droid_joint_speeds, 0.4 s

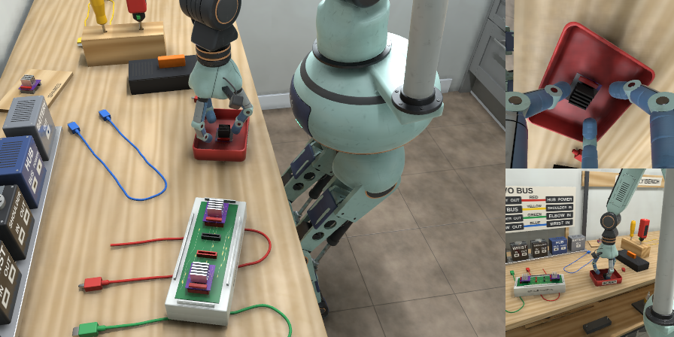R joints -26 14 140 -11 19 51, 261 136 883, 0 0 -100, 97 -25 0, 50, tips 0 -33 147, 29 17 146, -29 17 146. Torso joints 271. Base. Camera 333 843 1444, -14 -71 -69, -98 19 0

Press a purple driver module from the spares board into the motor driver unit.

[-0.02, -0.23, -0.02, 0.10, 0.25, -0.09, 0.65, 0.000, 0.000, 0.000, 0.000, 0.000, 0.000, 0.000, 0.000, 0.000, 0.000, 0.000, 0.000, 0.000]
